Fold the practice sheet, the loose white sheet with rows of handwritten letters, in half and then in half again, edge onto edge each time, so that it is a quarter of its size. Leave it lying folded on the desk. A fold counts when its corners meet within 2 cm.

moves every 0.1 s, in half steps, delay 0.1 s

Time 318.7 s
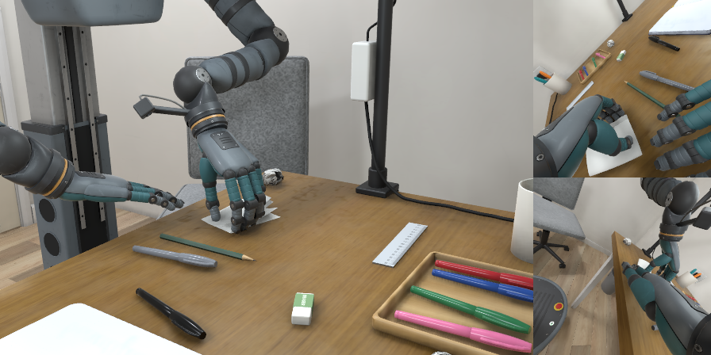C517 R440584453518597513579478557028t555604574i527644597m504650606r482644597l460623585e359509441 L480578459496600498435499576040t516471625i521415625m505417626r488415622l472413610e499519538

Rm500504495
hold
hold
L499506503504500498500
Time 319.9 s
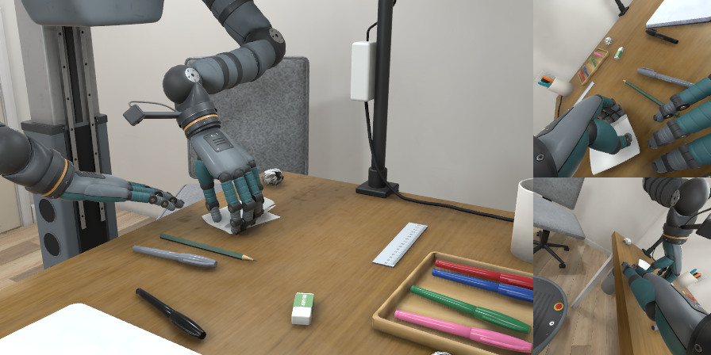C517 R440584453518597513579478557028t555604574i527644597m504650606r482644597l460623585e359509441 L480578459503600506435497576037t516468625i521415625m505417626r488415622l472413610e497519533

L500508504503500501500
hold
Lm500499500
L498508505502500499500
L498508505499500498500
L498510505496500497500
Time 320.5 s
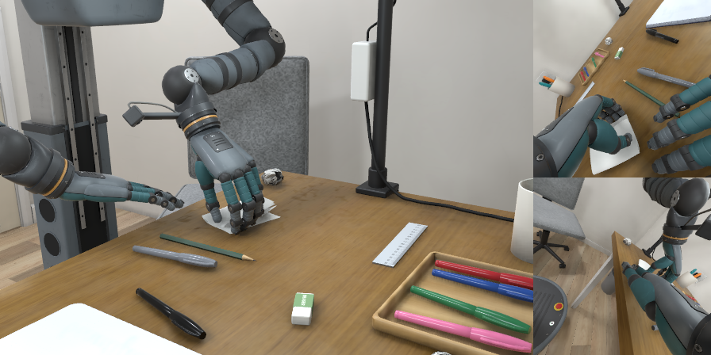C517 R440584453518597513579478557028t555604574i527644597m504650606r482644597l460623585e359509441 L480578459504600506435498576037t516468625i521415625m505417626r488415622l472413610e497519532

hold
Lt501497499
L501510506t501496499
Lt502495499
hold
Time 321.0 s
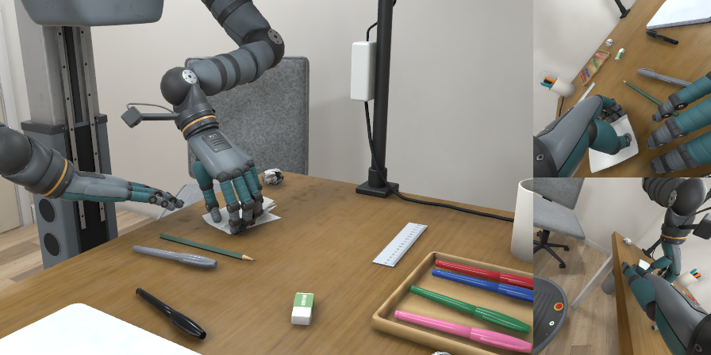C517 R440584453518597513579478557028t555604574i527644597m504650606r482644597l460623585e359509441 L480578459505600504435500576037t515467624i521415625m505416626r488415622l472413610e497520533

Lt502494499
Lt502490498
Lt502489498
hold
Lt502489497
Lt502493498i500502500
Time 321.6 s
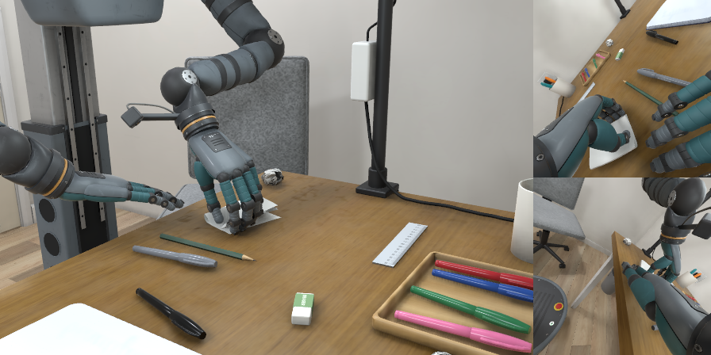C517 R440584453518597513579477557028t555604574i527644597m504650606r482644597l460623585e359509441 L480578459505600504435500576030t515460623i522415625m505416626r488415622l472413610e497520533

Lt502496499
Lm500499500
L499508507503500501500
hold
hold
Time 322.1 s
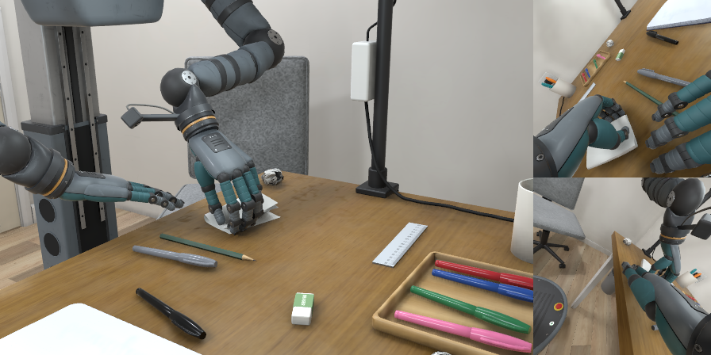C517 R440584453518597513579477557028t555604574i527644597m504650606r482644597l460623585e359509441 L480578459505600503435501576024t517455622i522415625m505417626r488415622l472413610e497520533

R506500504500502500500 L501508506
R513500505502506499500 L501508506502500499500
R517500503501508497500
R517500503501508497500 L501508506500500500500
R518500505501508497500 L501508506500500500500
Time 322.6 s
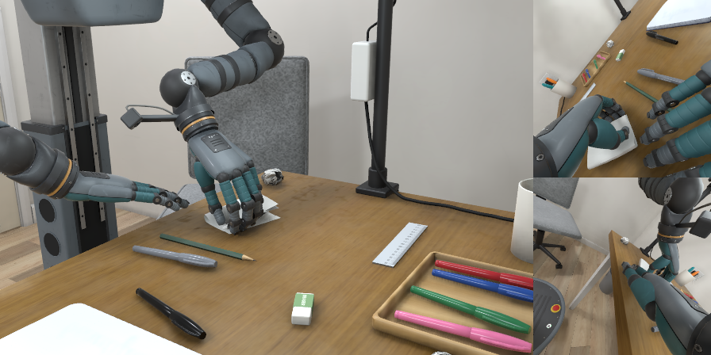C517 R443584454520597513581476554028t555604574i527644597m504650606r482644597l460623585e359511441 L480578459506600503435502576024t517455622i522416625m505416626r488415622l472413610e497520533

R518500505501508497500 Li500501500
R518500505501508497500 L501506506502500499500
R520502504501506497500
R520504504500504500500
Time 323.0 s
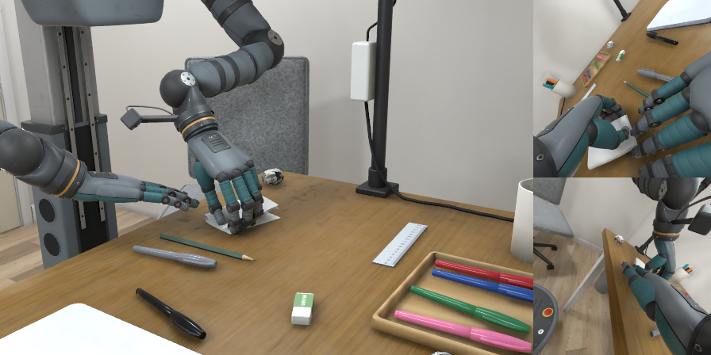C517 R447584454522597513584474548028t555604574i527644597m504650606r482644597l460623585e361513443 L480578459507600502435503576024t517455622i522416625m505416626r488415622l472413610e497520534

R520506504500504500500 L500506504
R513512505
R506514504500502500500
R504514503
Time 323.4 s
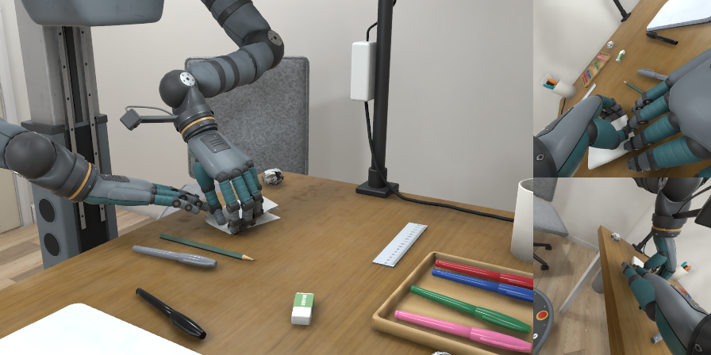C517 R451586455523597512585474546028t555604574i527644597m504650606r482644597l460623585e363516444 L480578459507600502435503576024t517455622i522416625m505416626r488415622l472413610e497520533

R501514502
R501510502m500499500
Rm499500499r500500501
Rm499500498
